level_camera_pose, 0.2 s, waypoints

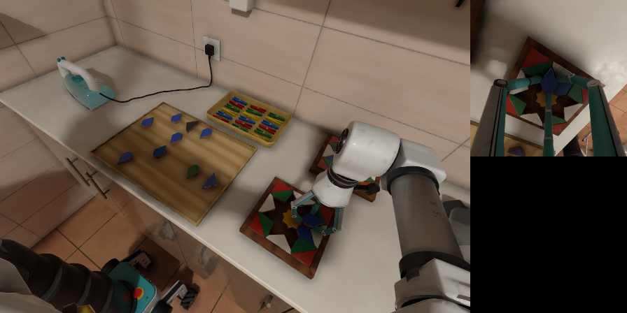R 232 558 256, 0 100 0, -54 0 -84, 35, tips 0 -24 199, 21 12 199, -21 12 199. Base. Camera 598, 4 76 64, 100 -5 0
R558640314500600500446500416035t500500500i500500500m500500500 B500500500

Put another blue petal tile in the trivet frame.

R558639314500600500446500416036t500499500i501501500m500501500
